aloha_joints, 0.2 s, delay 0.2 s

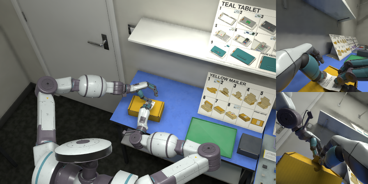R joints 121 46 -111 132 153 92 -70, 739 -86 900, 87 4 -50, 50 -7 86, 0, tips 22 50 153, 30 66 154, 6 65 155. L joints 142 32 -124 95 60 9 78, 829 -95 903, -5 -70 -71, -79 46 -40, 34, tips 21 -31 154, 30 -85 154, 6 -85 155. Torso joints 281. Base. Camera -277 -493 2487, 56 25 -79, 34 -94 -6
[2.481, 0.561, -2.159, 1.663, 1.048, 0.152, 1.355, 0.28, 0.021, -0.031, 0.154, 0.030, -0.085, 0.154, 0.006, -0.085, 0.155, 2.104, 0.800, -1.939, 2.304, 2.672, 1.603, -1.220, 0.00, 0.022, 0.050, 0.153, 0.030, 0.066, 0.154, 0.006, 0.065, 0.155, 0.281, 0.000, 0.000, 0.000]

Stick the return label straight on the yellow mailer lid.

[2.479, 0.562, -2.156, 1.663, 1.049, 0.151, 1.353, 0.28, 0.021, -0.031, 0.154, 0.030, -0.085, 0.154, 0.006, -0.085, 0.154, 2.104, 0.800, -1.939, 2.304, 2.672, 1.602, -1.219, 0.00, 0.022, 0.056, 0.151, 0.029, 0.062, 0.153, 0.006, 0.062, 0.153, 0.281, 0.000, 0.000, 0.000]
